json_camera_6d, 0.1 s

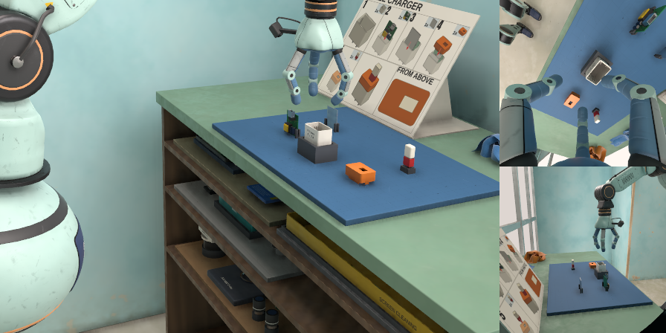R 126 -137 1459, -3 93 35, 85 -16 50, 66, tips 0 -43 146, 35 20 146, -35 20 146. Base. Camera 545, 2 -93 -36
{"arm": {"position": [0.126, -0.137, 1.459], "rotation": [-0.522, -0.315, 0.793, 0.853, -0.165, 0.496], "gripper": 0.066, "thumb": [0.000, -0.043, 0.146], "index": [0.035, 0.020, 0.146], "middle": [-0.035, 0.020, 0.146]}, "base": [0.000, 0.000, 0.000]}

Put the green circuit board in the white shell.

{"arm": {"position": [0.133, -0.131, 1.468], "rotation": [-0.465, -0.329, 0.822, 0.885, -0.148, 0.442], "gripper": 0.066, "thumb": [0.000, -0.043, 0.147], "index": [0.034, 0.019, 0.147], "middle": [-0.034, 0.020, 0.147]}, "base": [0.000, 0.000, 0.000]}
